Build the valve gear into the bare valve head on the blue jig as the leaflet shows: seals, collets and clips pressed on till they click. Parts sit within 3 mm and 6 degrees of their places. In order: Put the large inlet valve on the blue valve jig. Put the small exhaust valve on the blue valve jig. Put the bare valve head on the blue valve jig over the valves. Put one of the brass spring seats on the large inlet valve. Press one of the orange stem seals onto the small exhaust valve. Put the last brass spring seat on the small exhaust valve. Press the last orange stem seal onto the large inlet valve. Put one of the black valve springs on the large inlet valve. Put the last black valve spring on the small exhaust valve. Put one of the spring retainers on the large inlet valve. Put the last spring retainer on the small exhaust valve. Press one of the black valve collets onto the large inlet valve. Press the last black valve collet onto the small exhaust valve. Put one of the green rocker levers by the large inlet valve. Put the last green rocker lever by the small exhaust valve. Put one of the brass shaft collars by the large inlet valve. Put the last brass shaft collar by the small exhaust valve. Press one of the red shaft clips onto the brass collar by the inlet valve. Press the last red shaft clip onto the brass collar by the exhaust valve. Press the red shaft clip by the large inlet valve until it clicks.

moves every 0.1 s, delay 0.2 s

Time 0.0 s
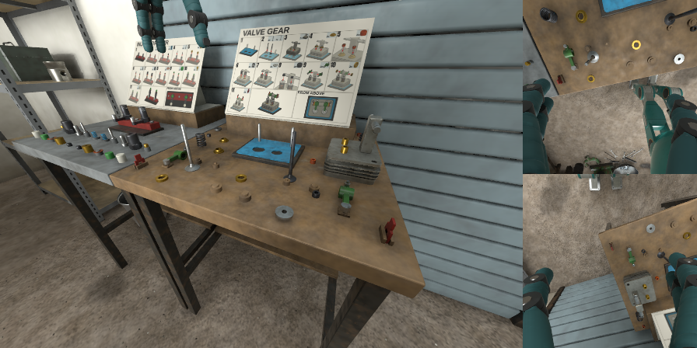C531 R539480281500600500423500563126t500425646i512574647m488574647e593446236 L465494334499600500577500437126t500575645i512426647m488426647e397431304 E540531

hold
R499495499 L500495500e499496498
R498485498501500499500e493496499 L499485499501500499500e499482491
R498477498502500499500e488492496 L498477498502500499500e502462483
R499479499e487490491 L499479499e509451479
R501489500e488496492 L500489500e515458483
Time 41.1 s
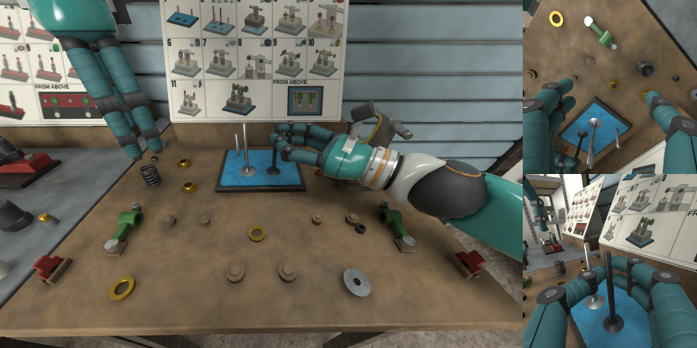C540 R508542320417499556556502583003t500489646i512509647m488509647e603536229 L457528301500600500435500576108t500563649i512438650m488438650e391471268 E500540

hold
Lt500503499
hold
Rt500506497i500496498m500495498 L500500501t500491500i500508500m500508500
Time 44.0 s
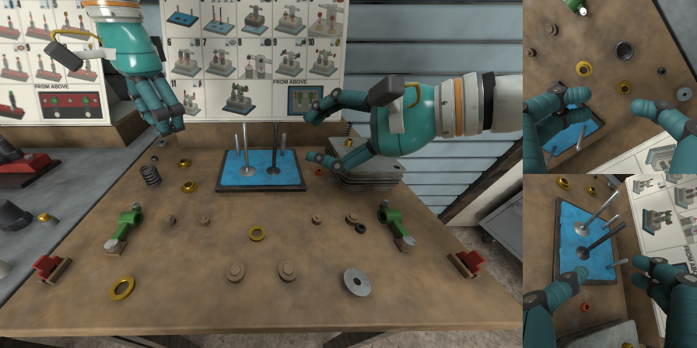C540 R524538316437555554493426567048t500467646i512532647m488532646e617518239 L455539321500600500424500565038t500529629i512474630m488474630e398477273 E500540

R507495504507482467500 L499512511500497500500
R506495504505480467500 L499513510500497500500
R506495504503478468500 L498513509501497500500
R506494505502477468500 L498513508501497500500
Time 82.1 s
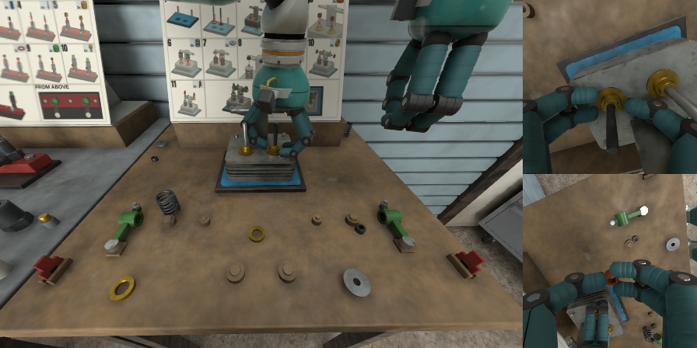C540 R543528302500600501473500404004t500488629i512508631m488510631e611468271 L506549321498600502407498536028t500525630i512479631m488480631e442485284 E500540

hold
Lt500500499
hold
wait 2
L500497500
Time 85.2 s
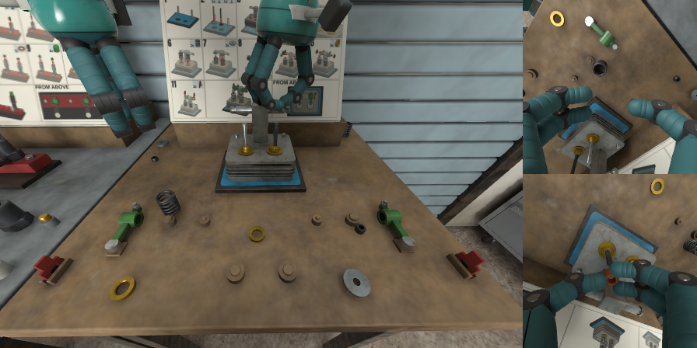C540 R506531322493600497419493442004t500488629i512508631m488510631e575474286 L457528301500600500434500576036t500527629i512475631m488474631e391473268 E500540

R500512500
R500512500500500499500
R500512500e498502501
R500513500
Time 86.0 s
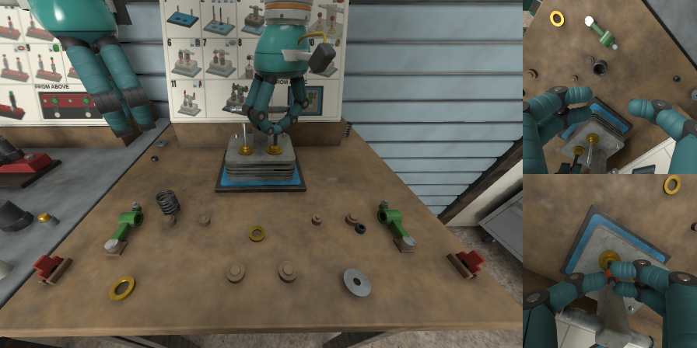C540 R506541321497600497419496442004t500488629i512508631m488510631e573478286 L458528301500600500434500576036t500527629i512475631m488474631e391473268 E500540

R500510500
R500507500
R500505500
R500505500
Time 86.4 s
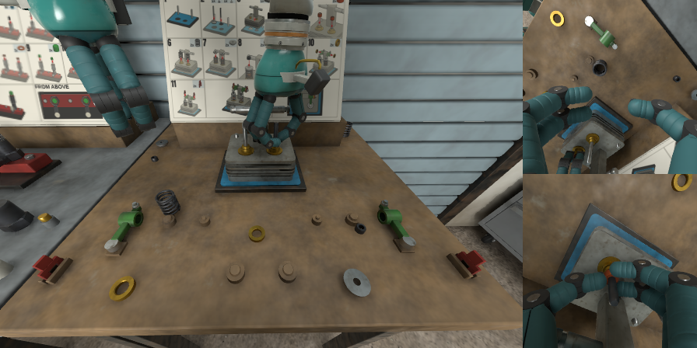C540 R506547321497600497419495442004t500488629i512508631m488510630e573481286 L457528301500600500434500576036t500527629i512475631m488474631e391473268 E500540

hold
hold
R500502500t500503499i500498499m500494496
R500501500t500501500i500499500m500498499
R500500500t500499500i500501500m500501500
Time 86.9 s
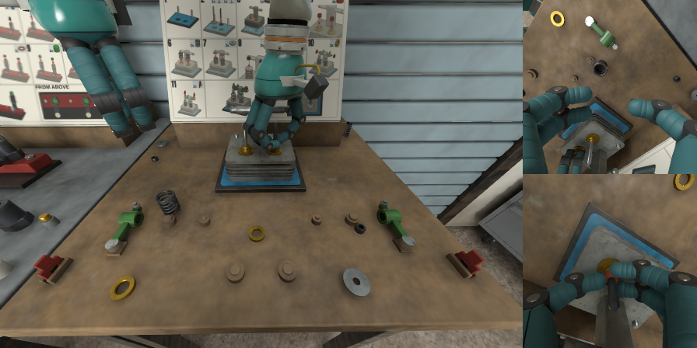C540 R506547321496600497419495442004t500488629i512508630m488510629e573481286 L457528301500600500434500576036t500527629i512475631m488474631e391473268 E500540

R500499500t500498500i500502500m500502500
R500494499t500497500i500504500m500504500
R500487499t500496500i500505500m500505500
R500475500t500496500i500507500
R502465499500498499500m500503501
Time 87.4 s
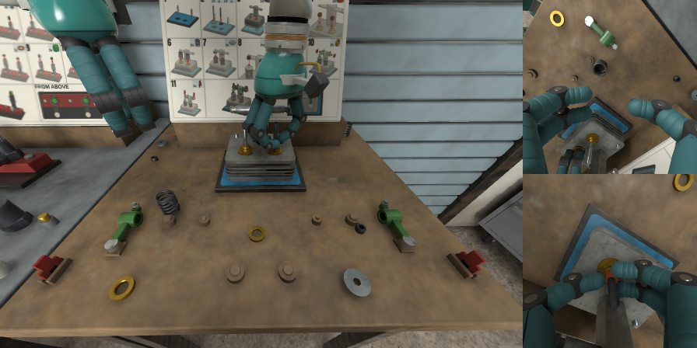C540 R506545321497600497419496442010t500485629i512511630m488513629e573480286 L457528301500600500434500576036t500527629i512475631m488474631e391473268 E500540

R509460495500494499500t500498500i500505500m500503501
R518462490501490499500
R530467485502486498500e531478493
R538473480502482497500e538480489
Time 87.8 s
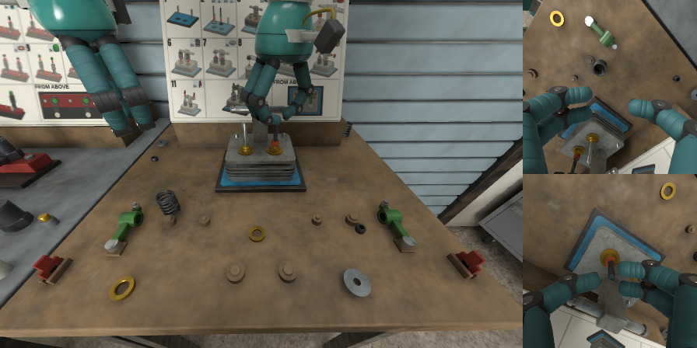C540 R509530320498600498422497437018t500481629i512517630m488517630e578472286 L457528301500600500434500576036t500527629i512475631m488474631e391473268 E500540

R541481478502481497500e541485485
R542488477502481497500
R542492478501483497500
R541495478501485497500
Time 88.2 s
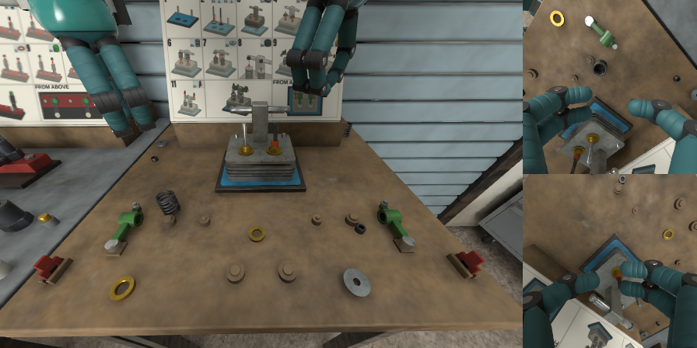C540 R525520312501600502441502419020t500481629i512518630m488518630e595465280 L457528301500600500434500576036t500527629i512475631m488474631e391473268 E500540

R532497483501489498500
R521499489500493498500
R510500495
hold
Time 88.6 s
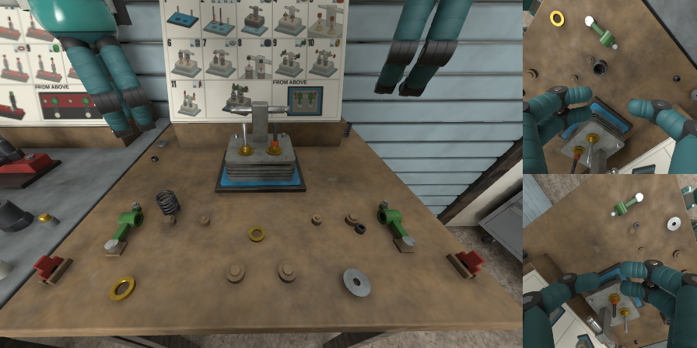C540 R541518304504600505458506409020t500481629i512518630m488518630e608463272 L457528301500600500434500576036t500527629i512475631m488474631e391473268 E500540

R500500500500500500500
R500500500
hold
hold
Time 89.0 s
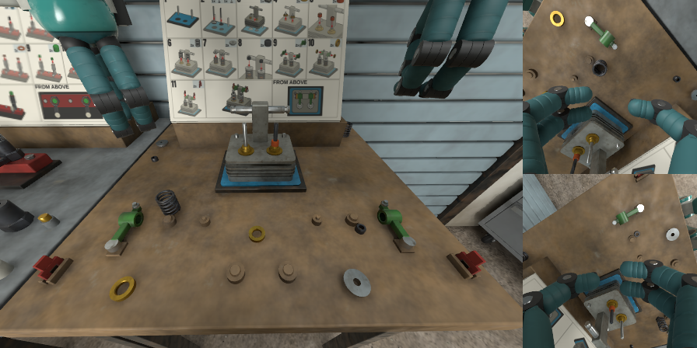C540 R543518303504600505460506408020t500481629i512518630m488518630e609463272 L457528301500600500434500576036t500527629i512475631m488474631e391473268 E500540

B500499506
B501497517
B501496530
B502494541
B502493552
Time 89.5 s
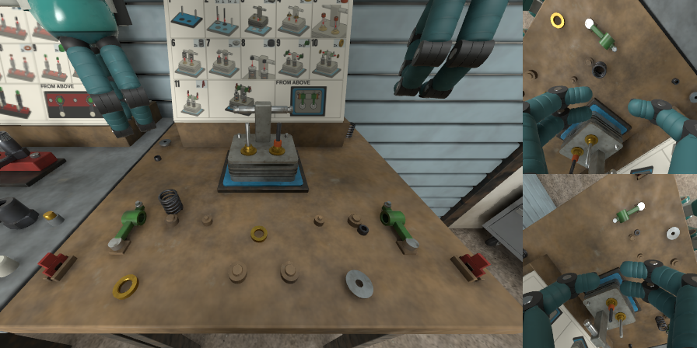C540 R542518303505600505460506409020t500481629i512518630m488518630e608463273 L458528301500600500434500576036t500527629i512475631m488474631e390473267 E500540

B502492560
B503491567
B503489573
B503489577
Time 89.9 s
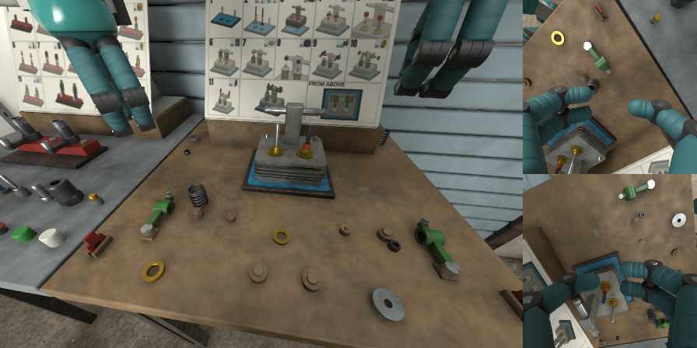C540 R542518303505600505460506409020t500481629i512518630m488518630e608463275 L457528301500600500434500576036t500527629i512475631m488474631e390473265 E500540

B503489577
B504489576
B504490573
B503491568
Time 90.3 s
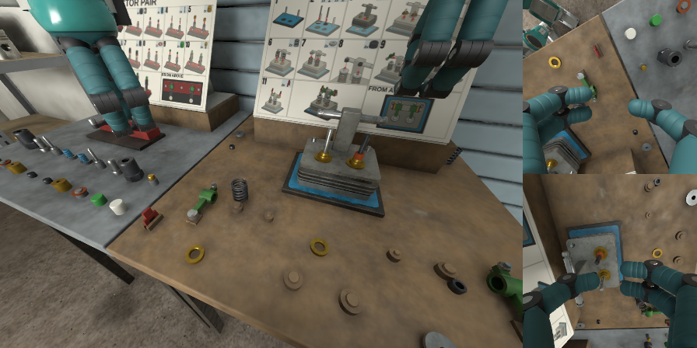C540 R542518303505600505460506409020t500481629i512518630m488518630e607463275 L457528301500600500434500576036t500527629i512475631m488474631e389473265 E500540

L500500500 B502492561
B502493552
B502494543
B501495531
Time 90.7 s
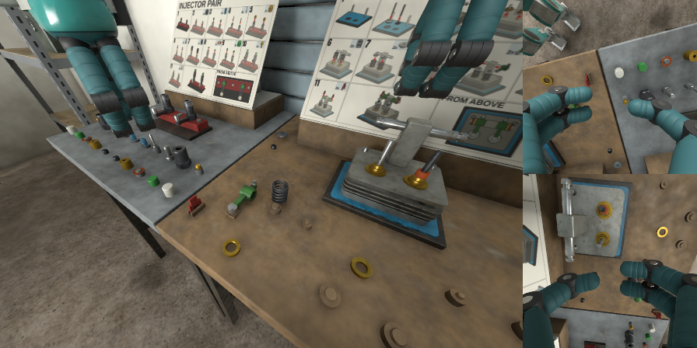C540 R542518303505600505460506409020t500481629i512518630m488518630e608463274 L457528301500600500434500576036t500527629i512475631m488474631e390473266 E500540

B501497519
hold
hold
B500500500
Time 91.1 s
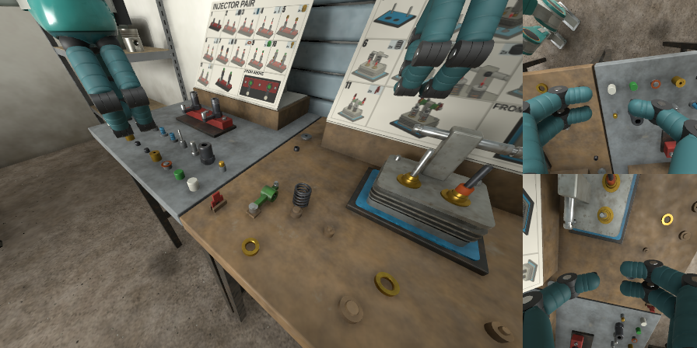C540 R542518303505600505460506409020t500481629i512518630m488518630e609463272 L458528301500600500434500576036t500527629i512475631m488474631e391473268 E500540

E490500
E468500
E444500
E434500
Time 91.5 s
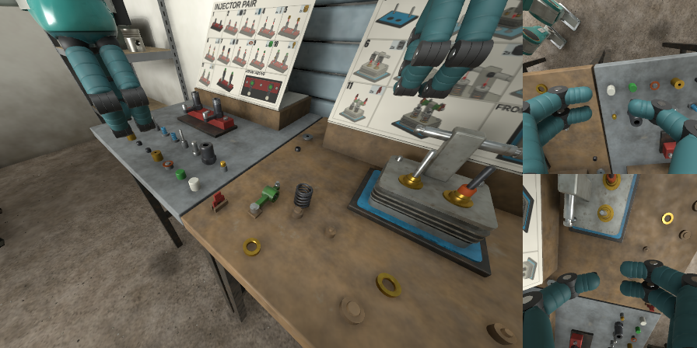C540 R541518304504600505462506408020t500481629i512518630m488518630e608463274 L456528300500600500433500574036t500527629i512475631m488474631e390473266 E499540

E445500
hold
hold
hold
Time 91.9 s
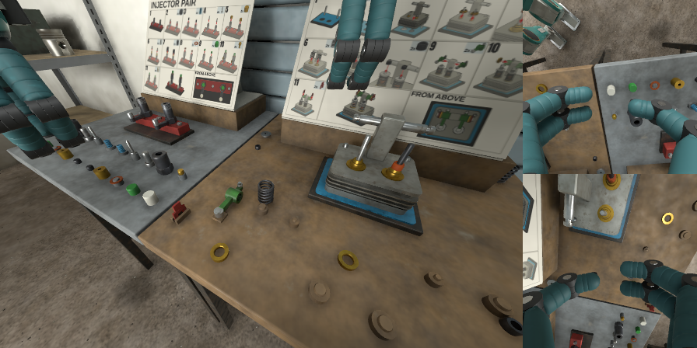C540 R521518311503600506486506401020t500481629i512518630m488518630e593463299 L439528287500600500417500556036t500527629i512475631m488474631e384473237 E485540

hold
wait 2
R501500500
R508501498
R517503495
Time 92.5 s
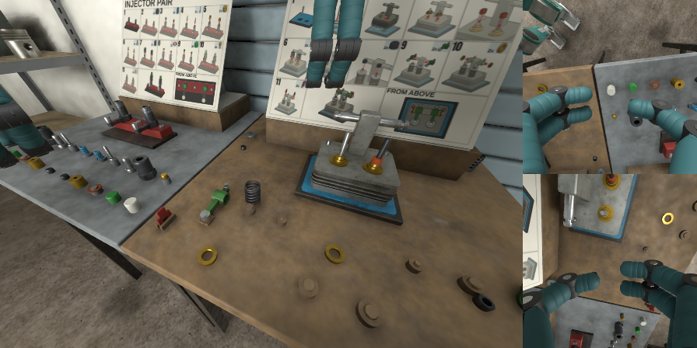C540 R518518312503600506489506401020t500481629i512518630m488518630e591463301 L438528285500600500415500553036t500527629i512475631m488474631e384473234 E483540

R531507492500501500500
R543510490500502500500
R550513490500502500500
R552514492500502500500
